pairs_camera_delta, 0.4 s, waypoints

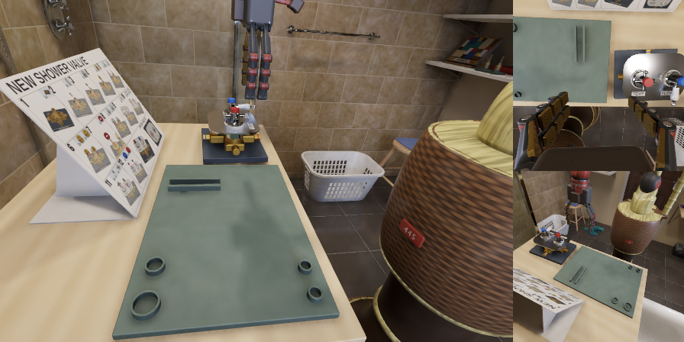R -13 -190 584, -9 85 52, -21 -52 82, 107. Camera 372, 8 -86 -51

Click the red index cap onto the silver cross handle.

position x=+11 y=+14 z=-32 rotation rx=-0.7 ry=+0.0 rz=-0.2 grip=+25
